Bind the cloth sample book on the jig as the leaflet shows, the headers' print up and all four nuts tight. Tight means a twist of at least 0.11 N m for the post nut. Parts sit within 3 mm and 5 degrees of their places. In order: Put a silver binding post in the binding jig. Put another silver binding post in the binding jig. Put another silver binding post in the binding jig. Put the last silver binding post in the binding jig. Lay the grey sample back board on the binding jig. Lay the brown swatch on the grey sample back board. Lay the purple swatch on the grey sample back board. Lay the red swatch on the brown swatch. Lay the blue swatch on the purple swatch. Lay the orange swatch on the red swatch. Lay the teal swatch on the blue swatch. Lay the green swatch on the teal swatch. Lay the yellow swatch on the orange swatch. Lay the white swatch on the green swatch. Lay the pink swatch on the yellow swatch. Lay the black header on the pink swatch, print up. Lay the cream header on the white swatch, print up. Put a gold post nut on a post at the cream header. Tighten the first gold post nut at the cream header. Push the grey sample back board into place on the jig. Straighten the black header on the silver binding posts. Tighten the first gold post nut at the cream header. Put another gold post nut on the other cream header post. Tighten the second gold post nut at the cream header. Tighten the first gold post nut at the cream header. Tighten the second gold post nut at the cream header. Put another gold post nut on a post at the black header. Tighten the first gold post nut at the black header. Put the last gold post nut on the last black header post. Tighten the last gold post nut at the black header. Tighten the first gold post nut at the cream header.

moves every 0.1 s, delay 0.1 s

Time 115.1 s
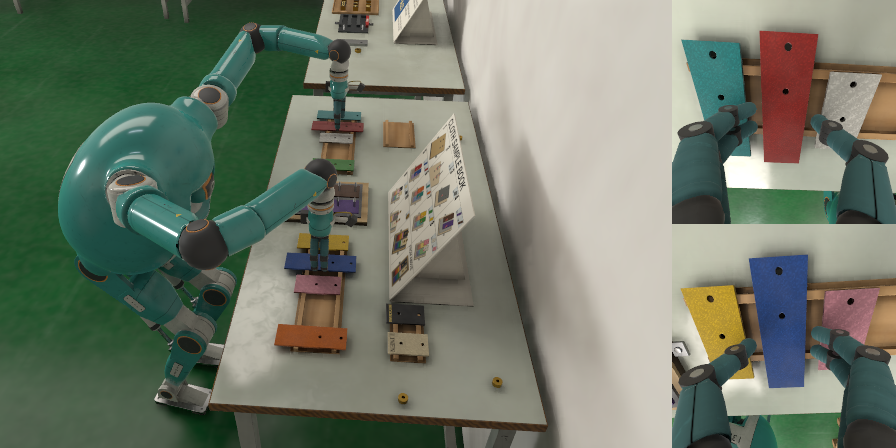C540 R489732496500600500493500400060t500460645i512538646m488538647e436677443 L500732661500600500494500400060t500539646i512462647m488462647e431675690

R500503500 L501502500
R500505501 L501505500
R500506501 L500506500
R500505500 L500506500
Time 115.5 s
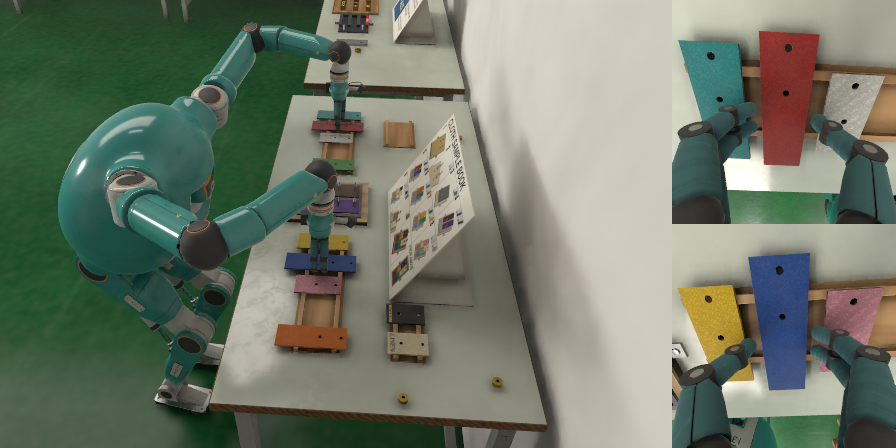C540 R489733496500600500493500400060t500460645i512538646m488538647e436677443 L500733661500600500493500400060t500539646i512462647m488462647e431675690

R501505499 L500505500
R501505499 L500506500
R500505500 L500506500
R500505500 L500505500
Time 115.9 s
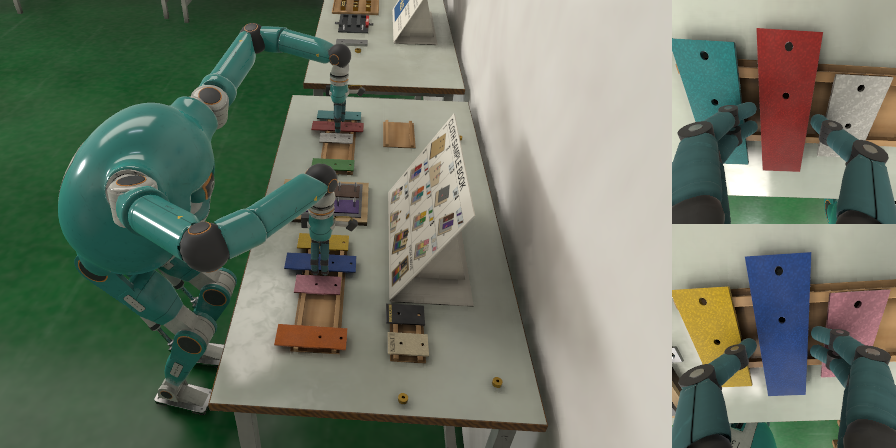C540 R489736496500600500493500400060t500460645i512538646m488538647e436678443 L500736661500600500494500400060t500539646i512462647m488462647e431675690

L500503500
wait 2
Rt500504500i500496500m500496500 Lt500496500i500504500m500504500
Rt500505500i500495500m500495500 Lt500495500i500505500m500505500
Rt500505500m500495500 Lt500495500i500505500m500505500
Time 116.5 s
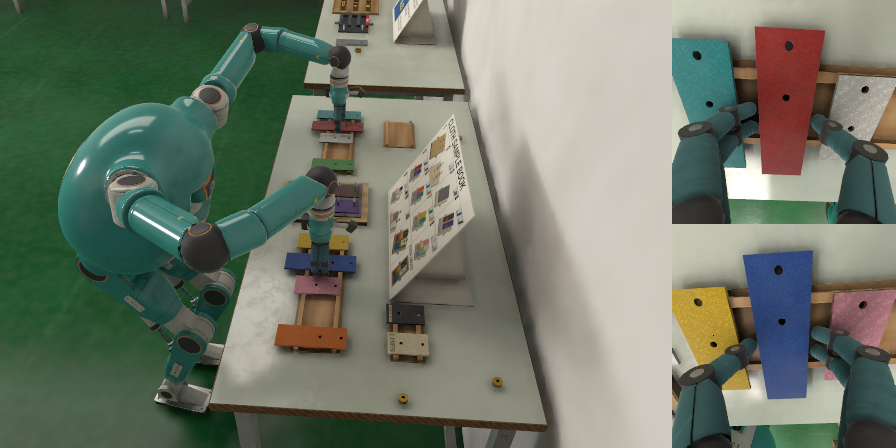C540 R489737496500600500493500400059t500461645i512537646m488537647e436679443 L500737661500600500493500400059t500538646i512463647m488463647e431675690

Rt500502500i500499500m500498500 Li500502500m500502500
Rt500506499i500496500m500496499 Lt500493498i500505499m500505499
Rt500510498i500493499m500493499 Lt500489498i500508499m500508499
Rt500511498i500492499m500492499
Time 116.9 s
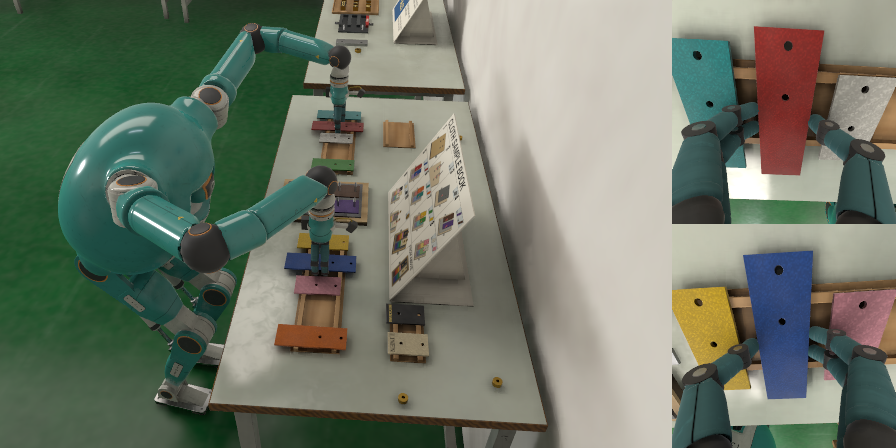C540 R489737496500600500493500400053t500464645i512534646m488534646e436679443 L500737661500600500493500400052t500535645i512465646m488465647e431675690

Rt500512498i500491499m500491499 Lt500489498i500510499m500510499
hold
Ri500491499 Lt500489498
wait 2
R500497500 L500498500
R500495500 L500496500
R500494500 L500494500
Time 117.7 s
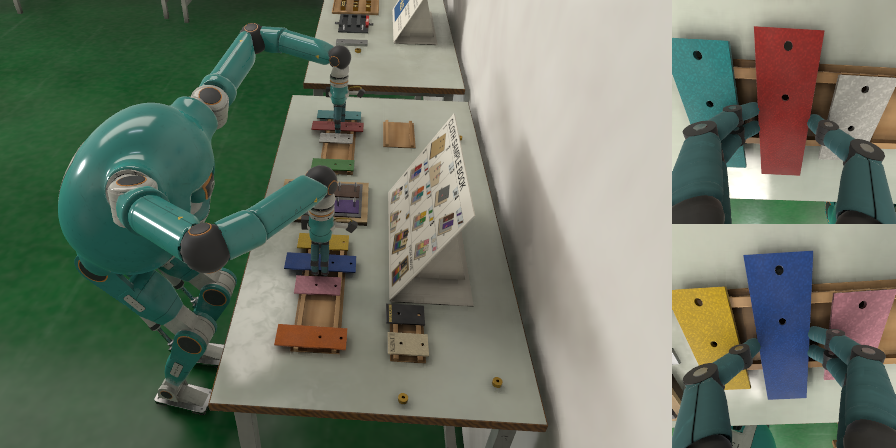C540 R489736496500600500493500400051t500465645i512534646m488534647e436679443 L500736661500600500493500400051t500534645i512466647m488466647e431675690

R500493500 L500493500
R500487500 L500487500
R500482500 L500480498
R500487500 L499474487
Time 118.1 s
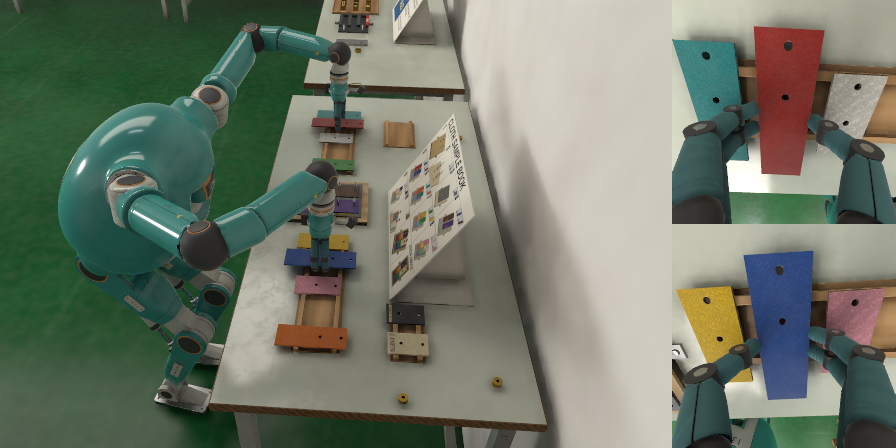C540 R489732496500600500493500400051t500465645i512534646m488534647e436677443 L500733661500600500493500400051t500534645i512466647m488466647e431675690

L499473475
R501500500 L498483463
L496495456
L496501453
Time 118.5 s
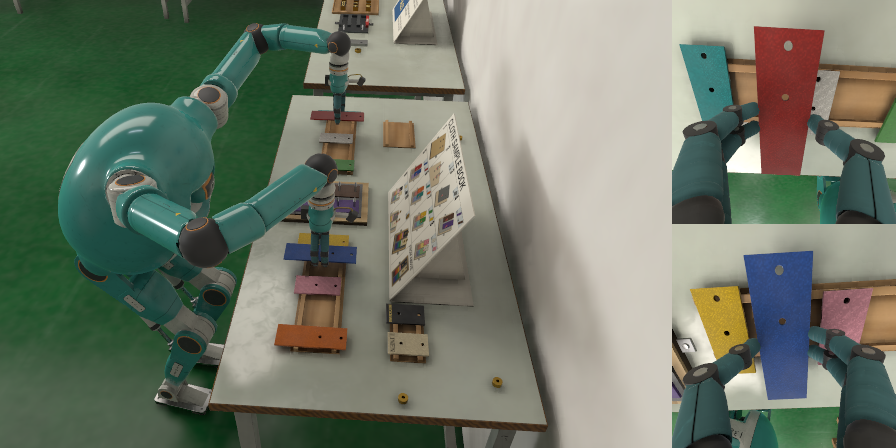C540 R489729496500600500493500400051t500465645i512534646m488534647e436676444 L499722651500600500494500400051t500534645i512466647m488466647e435675688

L498502453e525501488
L498501453
L497500453
L495500453
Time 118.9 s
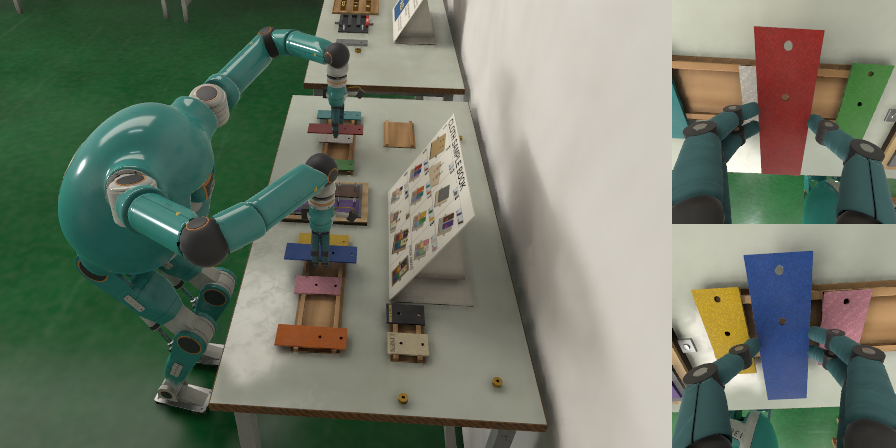C540 R489729496500600500493500400051t500465645i512534646m488534647e436676444 L498723630500600501494501400051t500534645i512466647m488466647e446676683

L496500453
L497500453
L498500454500500500500
L497501454
